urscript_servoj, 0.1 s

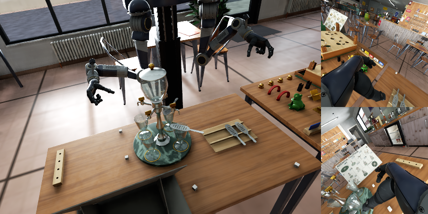R joints 51 18 41 92 62 -98 -1, 342 -506 234, 71 59 -38, 64 -77 0, 81, tips 15 -11 123, 19 105 124, 5 64 112, -10 40 66, -22 39 59. L joints -24 4 66 134 29 -80 41, 431 324 313, 67 -46 -58, -57 -82 -1, 85, tips 15 4 124, 24 -96 126, 7 -96 125, -10 -40 66, -21 -39 59. Torso joints 593. Base. Camera 1218 -422 765, -78 18 -61, 30 95 -10
servoj([0.8852, 0.3059, 0.7164, 1.6000, 1.0894, -1.7145, -0.0153]) # right
rq_move(41) # right
set_thumb([0.015, -0.011, 0.123]) # right
set_index([0.019, 0.105, 0.124]) # right
set_middle([0.005, 0.064, 0.112]) # right
set_ring([-0.010, 0.040, 0.066]) # right
set_little([-0.022, 0.039, 0.059]) # right
servoj([-0.4129, 0.0626, 1.1602, 2.3329, 0.5105, -1.3971, 0.7071]) # left
rq_move(30) # left
set_thumb([0.015, 0.004, 0.124]) # left
set_index([0.024, -0.096, 0.126]) # left
set_middle([0.007, -0.096, 0.125]) # left
set_ring([-0.010, -0.040, 0.066]) # left
set_little([-0.021, -0.039, 0.059]) # left
set_torso([0.593])
set_base([0.000, 0.000, 0.0000])

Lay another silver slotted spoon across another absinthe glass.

rq_move(63) # right
set_thumb([0.015, -0.012, 0.123]) # right
set_index([0.016, 0.106, 0.124]) # right
set_middle([0.006, 0.044, 0.076]) # right
servoj([-0.4126, 0.0639, 1.1602, 2.3332, 0.5102, -1.3984, 0.7066]) # left
rq_move(31) # left
set_thumb([0.015, 0.003, 0.124]) # left
set_base([0.000, 0.000, -0.0001])
